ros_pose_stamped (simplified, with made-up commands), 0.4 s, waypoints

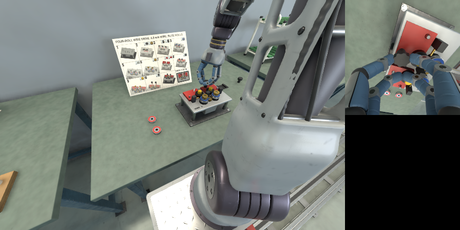R 706 -193 132, -6 15 -99, -93 -37 0, 23, tips 18 -20 147, 18 19 146, -18 6 142, -18 -7 143. Base. Head -24 48. Camera 316 158 443, 61 -27 -74, -41 -91 0
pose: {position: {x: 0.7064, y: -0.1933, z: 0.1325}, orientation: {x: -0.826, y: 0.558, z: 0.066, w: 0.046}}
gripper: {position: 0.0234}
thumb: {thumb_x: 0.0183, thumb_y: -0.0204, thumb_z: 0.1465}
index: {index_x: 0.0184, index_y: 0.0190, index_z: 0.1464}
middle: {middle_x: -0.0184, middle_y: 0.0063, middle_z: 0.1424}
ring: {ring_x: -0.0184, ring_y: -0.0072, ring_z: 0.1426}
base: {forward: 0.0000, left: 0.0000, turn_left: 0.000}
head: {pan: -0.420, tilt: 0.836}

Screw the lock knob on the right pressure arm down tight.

pose: {position: {x: 0.7187, y: -0.1929, z: 0.1325}, orientation: {x: -0.544, y: 0.835, z: 0.041, w: 0.071}}
gripper: {position: 0.0087}
thumb: {thumb_x: 0.0182, thumb_y: -0.0103, thumb_z: 0.1435}
index: {index_x: 0.0184, index_y: 0.0054, index_z: 0.1424}
middle: {middle_x: -0.0184, middle_y: 0.0060, middle_z: 0.1421}
ring: {ring_x: -0.0184, ring_y: -0.0061, ring_z: 0.1424}
head: {pan: -0.423, tilt: 0.836}
